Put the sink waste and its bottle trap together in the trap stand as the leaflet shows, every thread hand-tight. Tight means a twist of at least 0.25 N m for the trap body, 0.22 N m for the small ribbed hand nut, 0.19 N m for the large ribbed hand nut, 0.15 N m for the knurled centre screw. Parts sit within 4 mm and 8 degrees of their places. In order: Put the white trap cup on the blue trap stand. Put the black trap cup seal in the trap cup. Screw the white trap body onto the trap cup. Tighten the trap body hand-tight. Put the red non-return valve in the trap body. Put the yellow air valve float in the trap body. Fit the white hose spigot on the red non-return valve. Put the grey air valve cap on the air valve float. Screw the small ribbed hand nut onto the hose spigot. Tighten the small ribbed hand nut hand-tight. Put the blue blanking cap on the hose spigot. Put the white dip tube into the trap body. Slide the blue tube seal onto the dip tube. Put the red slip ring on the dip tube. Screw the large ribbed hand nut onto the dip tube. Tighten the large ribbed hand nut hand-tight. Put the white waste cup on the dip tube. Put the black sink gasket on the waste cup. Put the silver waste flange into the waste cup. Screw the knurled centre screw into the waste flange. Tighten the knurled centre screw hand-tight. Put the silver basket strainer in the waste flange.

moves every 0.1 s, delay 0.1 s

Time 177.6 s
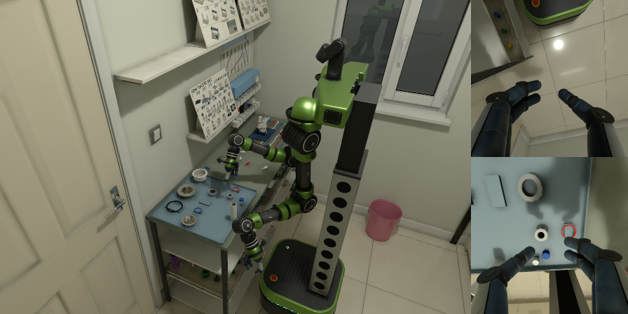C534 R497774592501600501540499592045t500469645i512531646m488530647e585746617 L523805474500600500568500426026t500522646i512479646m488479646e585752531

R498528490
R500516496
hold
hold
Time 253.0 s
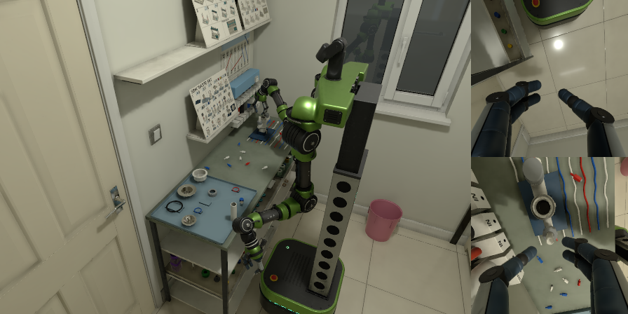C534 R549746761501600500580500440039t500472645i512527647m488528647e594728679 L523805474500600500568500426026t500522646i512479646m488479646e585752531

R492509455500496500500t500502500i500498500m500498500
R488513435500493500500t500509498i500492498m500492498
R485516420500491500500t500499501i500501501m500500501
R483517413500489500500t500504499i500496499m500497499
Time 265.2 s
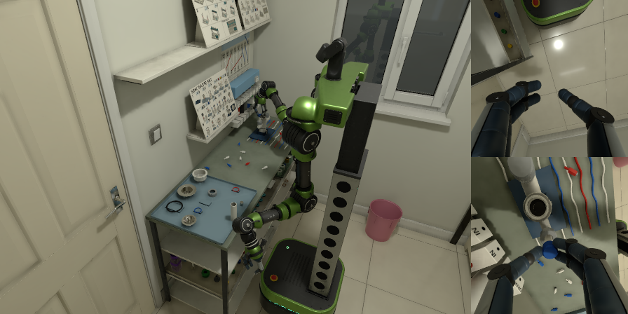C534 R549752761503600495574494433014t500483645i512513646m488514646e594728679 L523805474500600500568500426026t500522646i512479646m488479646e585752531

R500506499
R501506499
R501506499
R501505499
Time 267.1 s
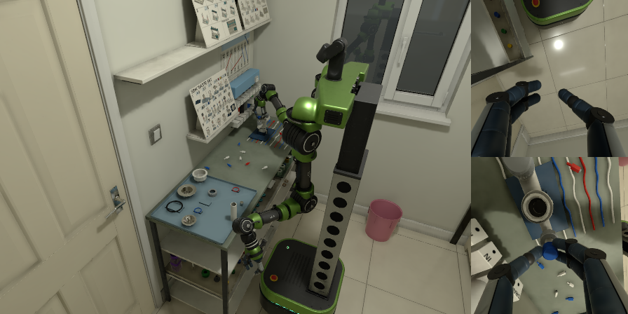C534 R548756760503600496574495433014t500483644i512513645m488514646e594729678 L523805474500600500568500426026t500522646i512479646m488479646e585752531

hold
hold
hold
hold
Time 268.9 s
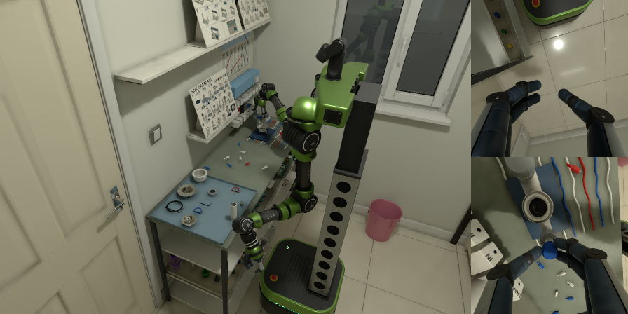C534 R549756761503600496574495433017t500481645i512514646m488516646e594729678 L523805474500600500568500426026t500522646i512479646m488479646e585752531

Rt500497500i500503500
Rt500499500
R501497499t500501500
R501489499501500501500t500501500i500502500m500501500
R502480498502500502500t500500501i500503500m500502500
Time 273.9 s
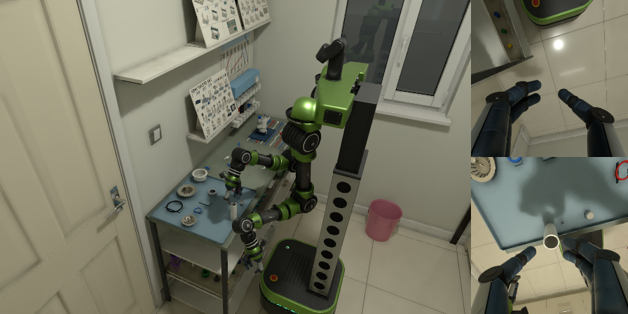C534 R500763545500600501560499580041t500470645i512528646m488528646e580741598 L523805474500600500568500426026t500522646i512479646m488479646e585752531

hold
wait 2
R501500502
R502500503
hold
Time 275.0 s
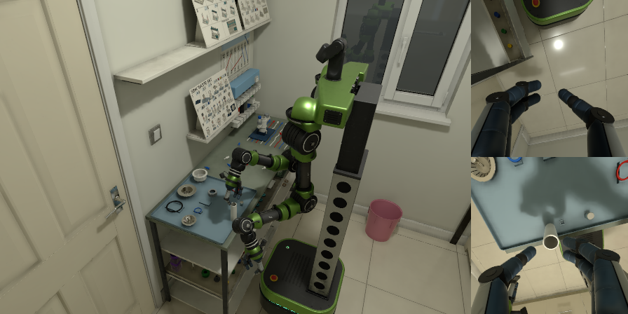C534 R500764546500600500560500580041t500470645i512528646m488528646e580742598 L523805474500600500568500426026t500522646i512479646m488479646e585752531

R502520500
R502524500
R502525500
R501522500
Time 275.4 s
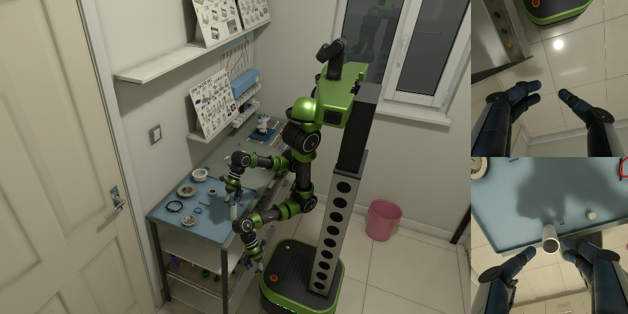C534 R501769546502600502560497580041t500470645i512528646m488528646e581742598 L523805474500600500568500426026t500522646i512479646m488479646e585752531

R501515500500500500500
hold
hold
hold
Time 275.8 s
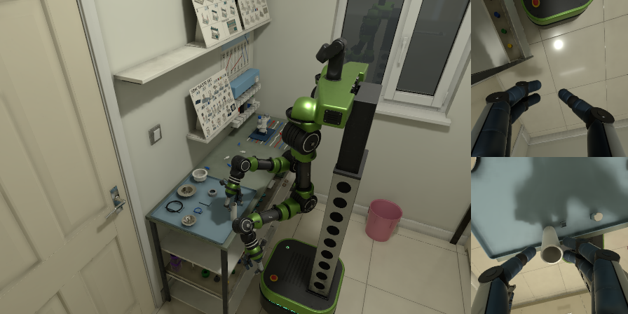C534 R501775546502600502560497580041t500470645i512528646m488528646e582743599 L523805474500600500568500426026t500522646i512479646m488479646e585752531

hold
Rt500504500i500496500m500497500
Rt500505500m500496500
Ri500496500m500496500
Rt500505500i500496500m500496500
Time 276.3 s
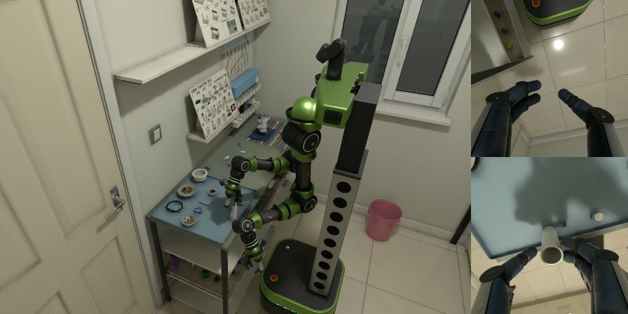C534 R501775546502600502560497580036t500473645i512526646m488526646e582743599 L523805474500600500568500426026t500522646i512479646m488479646e585752531

Rt500505500i500496500m500496500
Rt500505500i500496500m500496500
Rt500505500i500496500m500496500
Rt500501500i500500501m500501500
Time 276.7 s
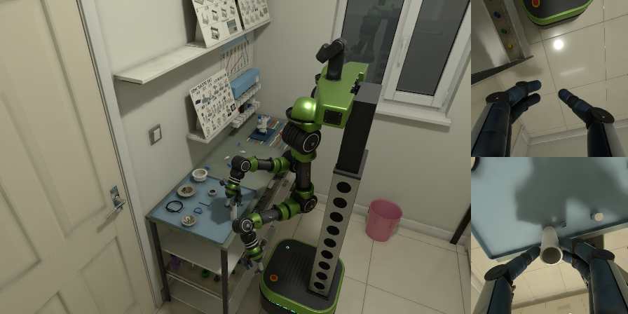C534 R501775546502600502560497580026t500479646i512522647m488522646e582743599 L523805474500600500568500426026t500522646i512479646m488479646e585752531

Rt500503498i500498499m500498499
Rt500506497i500495498m500495498
Rt500506498
Rm500495499
hold
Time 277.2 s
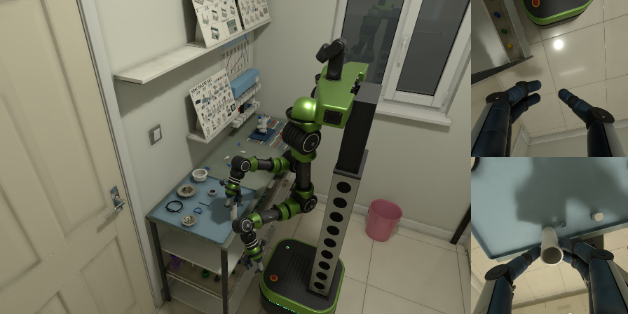C534 R501775546502600502560497580025t500480645i512522646m488522646e582743599 L523805474500600500568500426026t500522646i512479646m488479646e585752531

hold
R501489501
R502477504
R505461517500502500500
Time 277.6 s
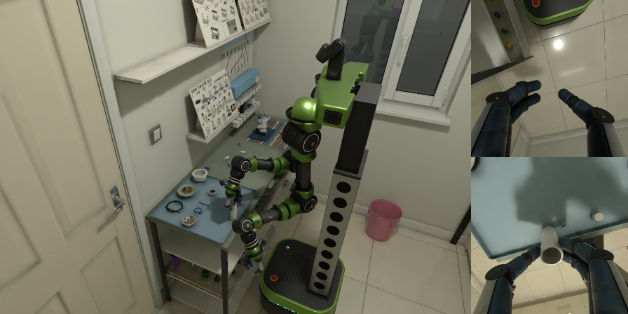C534 R501775546502600502560497580025t500480645i512522646m488522646e582743599 L523805474500600500568500426026t500522646i512479646m488479646e585752531

R509452534500505500500
R514457556500509500500
R519468573500512500500
R522477585500514500500
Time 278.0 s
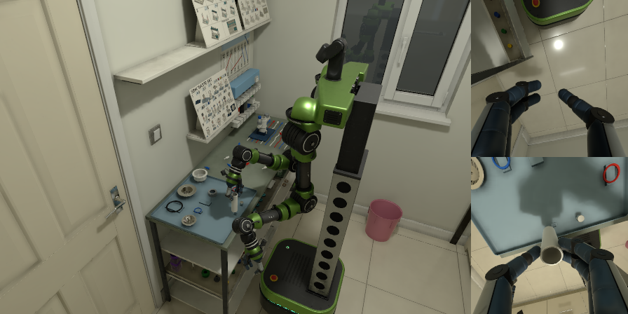C534 R502762554502600502564497577025t500480645i512522646m488522646e582743601 L523805474500600500568500426026t500522646i512479646m488479646e585752531

R523482589501516500500
R524483590501518500500
R524484591501519500500
R524484591501520499500
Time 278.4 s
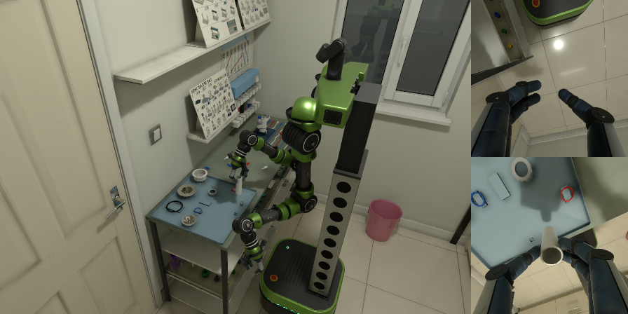C534 R509755580502600501575498566025t500480645i512522646m488522646e590748611 L523805474500600500568500426026t500522646i512479646m488479646e585752531

R524484591501521499500
R523484591501522500500
R523484591501524500500
R524484591501525500500
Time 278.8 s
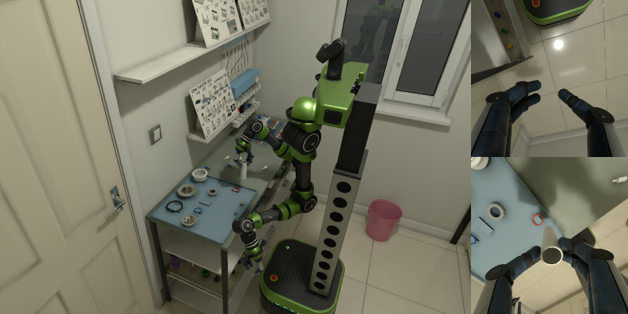C534 R516750609502600501588498547025t500480645i512522646m488522646e596750619 L523805474500600500568500426026t500522646i512479646m488479646e585752531

R524484591501525499500
R524484591501526499500
R523484591501526499500
R523484591501526500500
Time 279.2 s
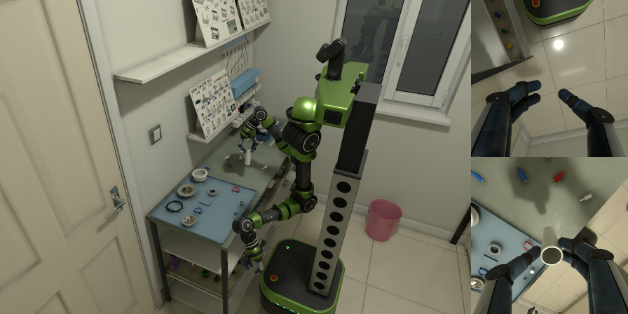C534 R523746637502600500597498522025t500480645i512522646m488522646e598750626 L523805474500600500568500426026t500522646i512479646m488479646e585752531

R523484591501526500500
R524484591501525500500
R524484591501524499500
R523484591501523499500
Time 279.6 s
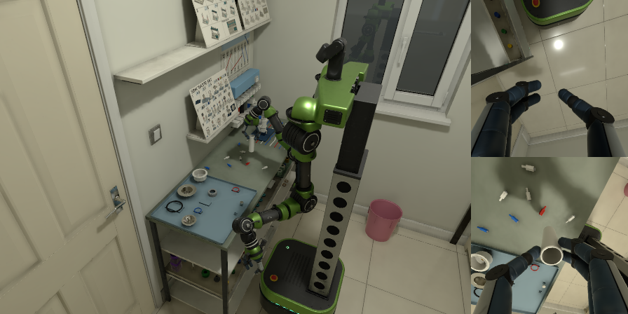C534 R530741665502600499600498495025t500480645i512522646m488522646e595749635 L523805474500600500568500426026t500522646i512479646m488479646e585752531

R523484591501522499500
R523484591501521499500
R524484591501520500500
R524483591501519500500
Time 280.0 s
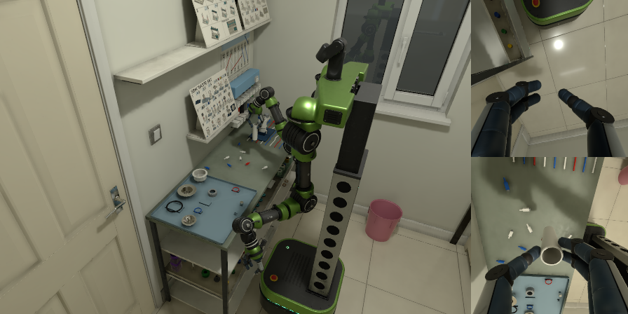C534 R536736693503600498596497471025t500480645i512522646m488522646e592744649 L523805474500600500568500426026t500522646i512479646m488479646e585752531

R524483591501518500500
R523483591501516499500
R523483591501515499500
R523483591501514499500
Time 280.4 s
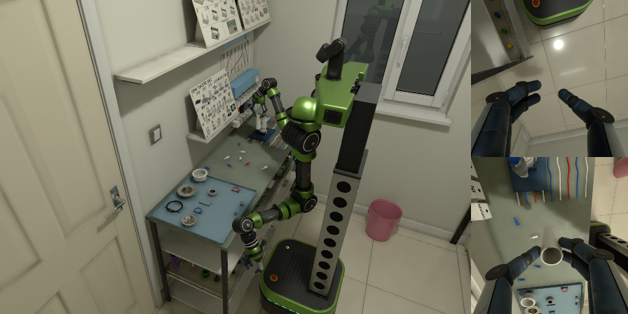C534 R543731721503600497588497453025t500480645i512522646m488522646e591737665 L523805474500600500568500426026t500522646i512479646m488479646e585752531

R523483591501513500500
R523483591501512500500
R523487589501511500500
R521501580501509500500
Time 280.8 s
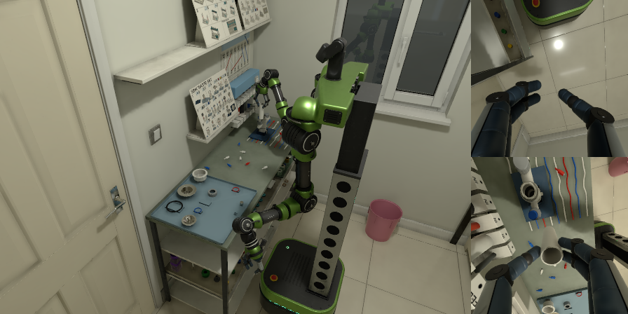C534 R550726750503600497580496441025t500480645i512522646m488522646e591725681 L523805474500600500568500426026t500522646i512479646m488479646e585752531

R518518567501507500500
R513529545502505500500
R508531525502503500500
R504523511
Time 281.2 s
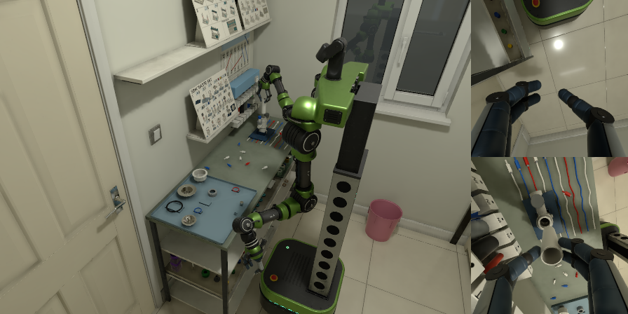C534 R556729772503600496575495434025t500480645i512522646m488522646e594714692 L523805474500600500568500426026t500522646i512479646m488479646e585752531

hold
hold
hold
hold
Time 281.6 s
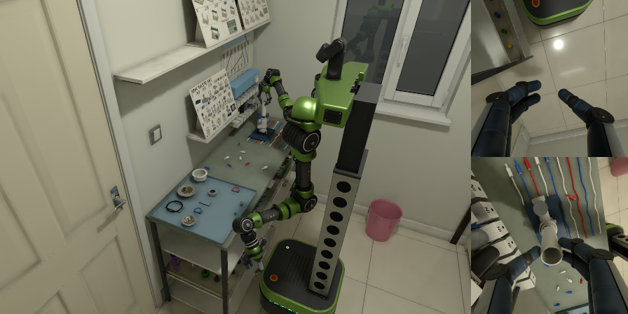C534 R557735776503600497574496433025t500480645i512522646m488522646e595715692 L523805474500600500568500426026t500522646i512479646m488479646e585752531

hold
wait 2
R500498497
R499498496
hold
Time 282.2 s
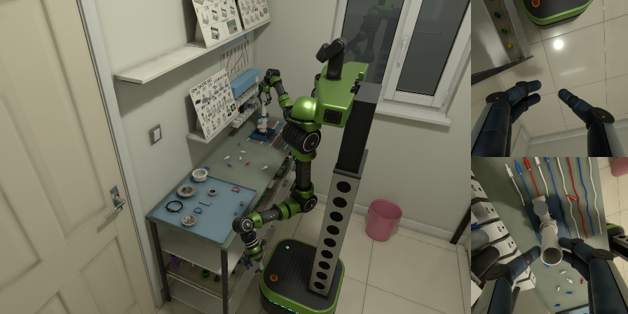C534 R557736775503600497574496433025t500480645i512522646m488522646e595716691 L523805474500600500568500426026t500522646i512479646m488479646e585752531

hold
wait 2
R501499499
R501501499499500500500
R501502500
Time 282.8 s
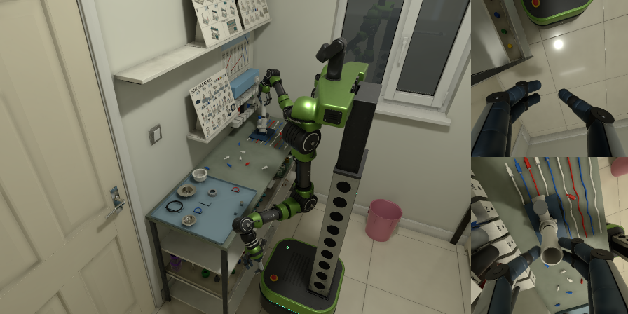C534 R557735775503600497574496433025t500480645i512522646m488522646e595716691 L523805474500600500568500426026t500522646i512479646m488479646e585752531

R501503500499500501500
R500503500499500501500
R500504499
R500504499
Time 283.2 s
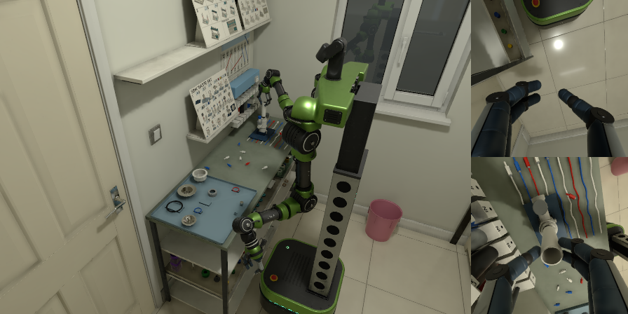C534 R557737775502600496574496433025t500480645i512522646m488522646e595716691 L523805474500600500568500426026t500522646i512479646m488479646e585752531

R501505499
R501505499
R501505499
R500505498
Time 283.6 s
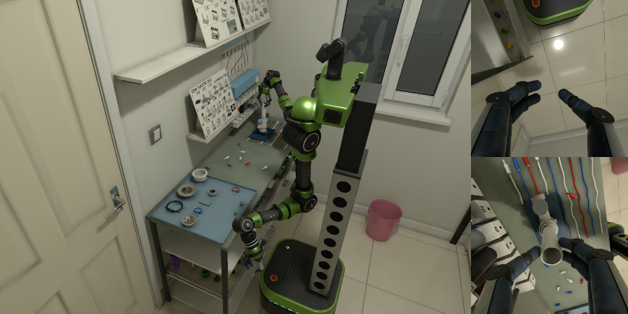C534 R557739776502600496574495433025t500480645i512522646m488522646e595716691 L523805474500600500568500426026t500522646i512479646m488479646e585752531

R500506498
R500506498
R500506498
R501506499
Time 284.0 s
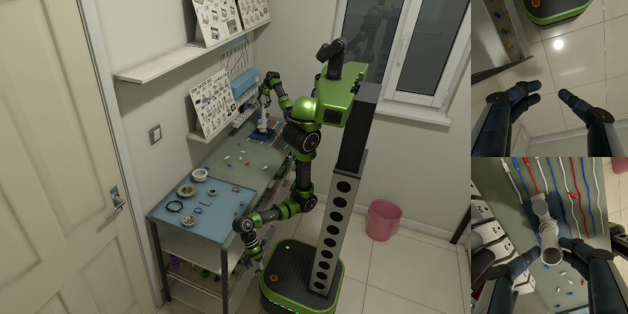C534 R557741775502600496574495433025t500480645i512522646m488522646e595717691 L523805474500600500568500426026t500522646i512479646m488479646e585752531

R501506499
R501507499
R500507499
R500507498
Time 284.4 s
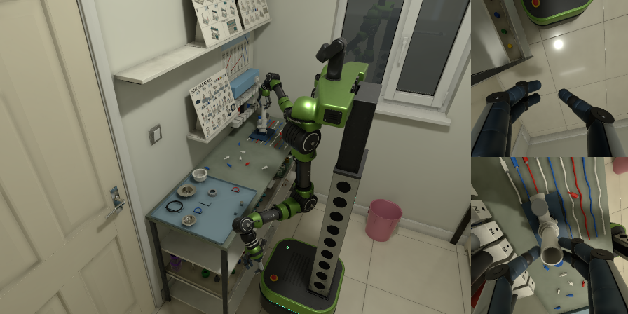C534 R557743776502600496574495433025t500480645i512522646m488522646e596718690 L523805474500600500568500426026t500522646i512479646m488479646e585752531

R500506498
R501506498
R501506499
R501507499
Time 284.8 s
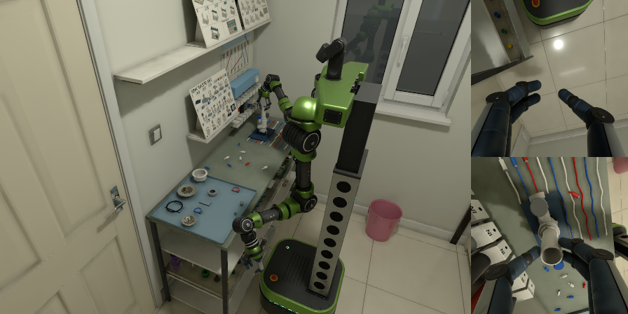C534 R557746775502600496574495433025t500480645i512522646m488522646e596718689 L523805474500600500568500426026t500522646i512479646m488479646e585752531

R500507499
R500507498
R500507498
R500506498
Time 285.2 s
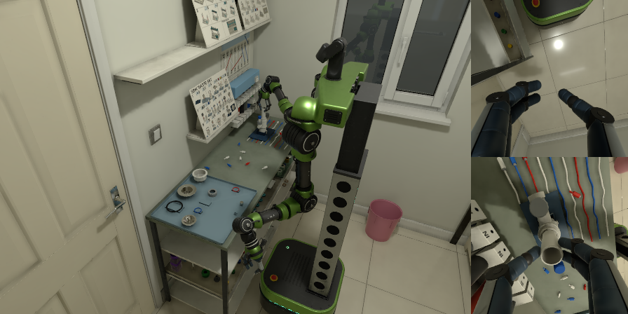C534 R557748776502600496574495433025t500480645i512522646m488522646e596719689 L523805474500600500568500426026t500522646i512479646m488479646e585752531

R501506499
R501506499
R501506499
R500507499
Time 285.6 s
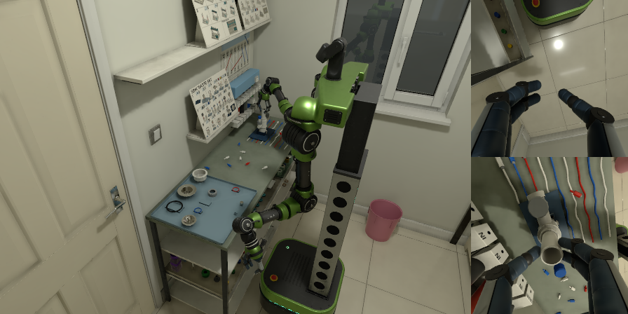C534 R557751775502600496574495433025t500480645i512522646m488522646e596720688 L523805474500600500568500426026t500522646i512479646m488479646e585752531

R500507499
R500506498
hold
hold
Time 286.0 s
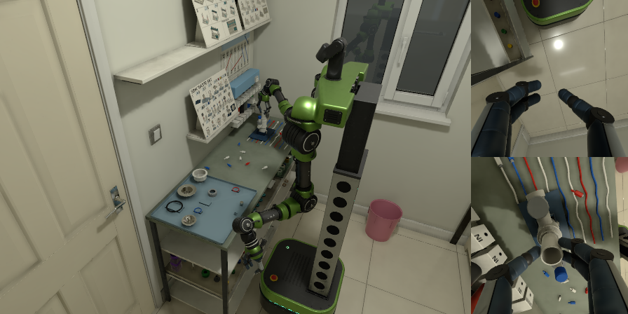C534 R557753775502600495574495433025t500480645i512522646m488522646e596720688 L523805474500600500568500426026t500522646i512479646m488479646e585752531

R501498499
hold
hold
hold
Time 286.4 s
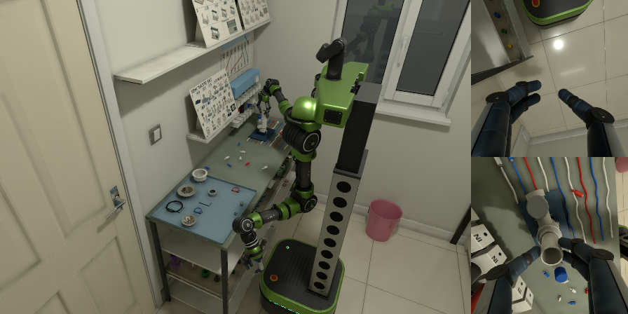C534 R557753775502600496574495433025t500480645i512521646m488522646e596720688 L523805474500600500568500426026t500522646i512479646m488479646e585752531

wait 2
Rt500502499i500497499m500497499
Rt500501500i500499500m500499500
Rt500499500i500501500m500501500
Rt500498500i500503500m500503500
Rt500496500i500504500m500504500
Ri500504500m500504500
Rt500496500i500502500m500502500
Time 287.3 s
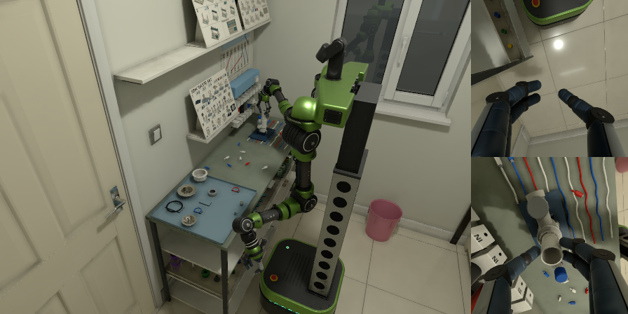C534 R557753775502600496574495433030t500477645i512524646m488524646e596720688 L523805474500600500568500426026t500522646i512479646m488479646e585752531

Ri500501500
R500494498t500498500
R500482498502500501500
R501471498503500501500
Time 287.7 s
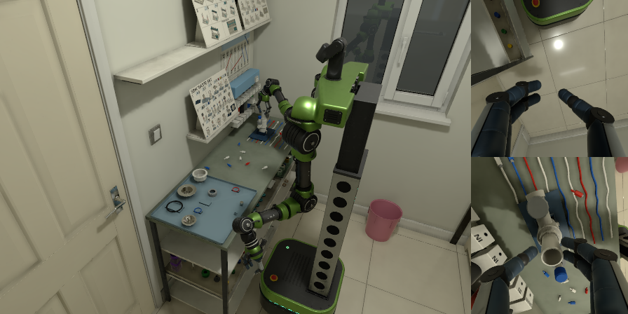C534 R557753775502600496574496433036t500473645i512526646m488526646e596720688 L523805474500600500568500426026t500522646i512479646m488479646e585752531

R501463498504500502500m500501500
R501466498i500501500
R501476499
hold
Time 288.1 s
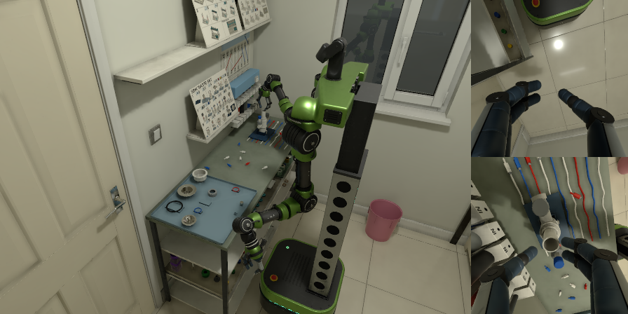C534 R557743775500600499574499433037t500473645i512526646m488527646e596720688 L523805474500600500568500426026t500522646i512479646m488479646e585752531

hold
hold
hold
R497501489500493500500t500496500i500504500m500504500
R493505477500486500500t500494500i500505500m500505500
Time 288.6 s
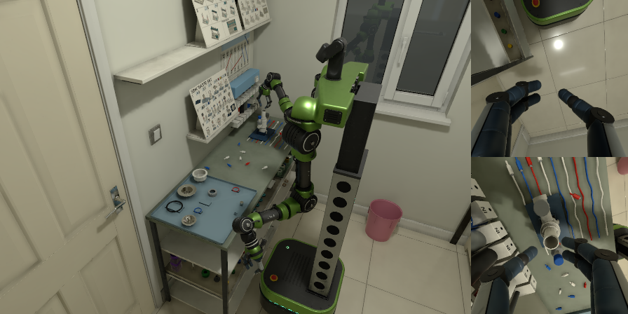C534 R557741776500600499574499433037t500473645i512527646m488527646e596719689 L523805474500600500568500426026t500522646i512479646m488479646e585752531

R486511456500473500500
R479516439500461501500
R475520425500451501500
R473522418501446501500
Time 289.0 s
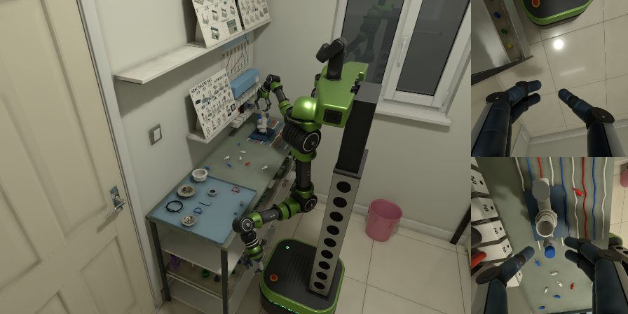C534 R553744765500600500588499452047t500467645i512531646m488531646e596725684 L523805474500600500568499426026t500522646i512479646m488479646e585752531

R472522416505444502500
R473522416510444504500
R475520421518447508500
R478519426526450512500
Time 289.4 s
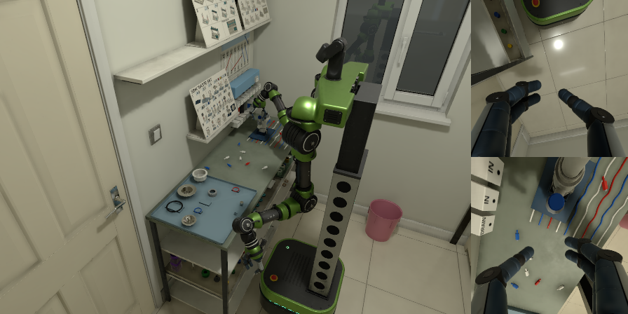C534 R544751740498600505600501509048t500467645i512532646m488532646e596735670 L523805474500600500568499426026t500522646i512479646m488479646e585752531

R479517429530452514500
R480516429532453514500
R479516428532453512500
R478516427531452508500
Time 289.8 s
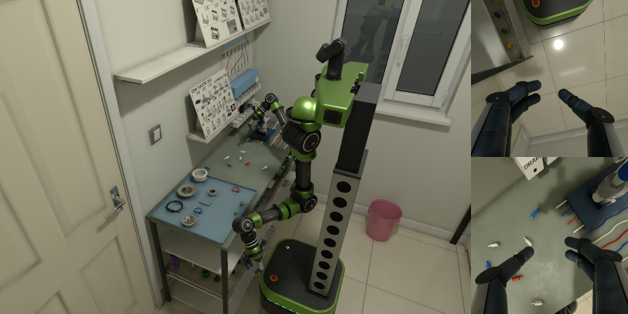C534 R536757718477593528580502559048t500467645i512532646m488532646e603747649 L523805474500600500568500426026t500522646i512479646m488479646e585752531

R476516426531452505500
R475515426530452503500
R475514426530452501500
R475513426530452499500
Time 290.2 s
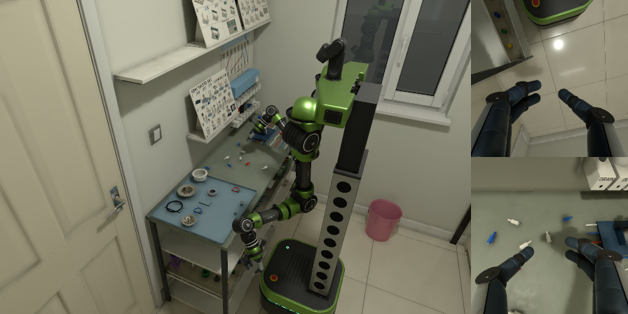C534 R528762696453579540541480589048t500467645i512532646m488532646e612752630 L523805474500600500568500426026t500522646i512479646m488479646e585752531

R475513426529452497500
R474512426529453496500
R474511426529453495500
R473510426529454495500
